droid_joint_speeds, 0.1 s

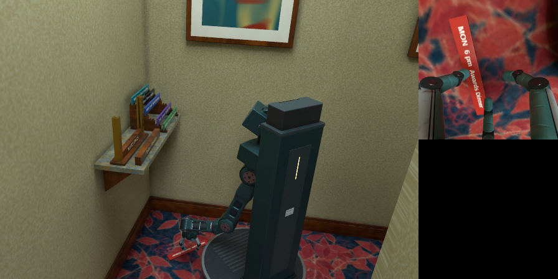R joints -35 11 63 -46 -71 -94, 413 125 72, 0 -11 -99, -78 62 -7, 69, tips 0 -48 152, 35 20 151, -35 20 151. Torso joints 96. Base. Camera -955 936 1529, 76 -50 -42, -53 -85 5

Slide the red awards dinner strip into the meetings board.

[0.14, -0.14, 0.13, 0.19, 0.57, -0.63, 0.43, 0.000, 0.000, 0.000, 0.000, 0.000, 0.000, 0.000, 0.000, 0.000, 0.000, 0.000, 0.000, 0.00]
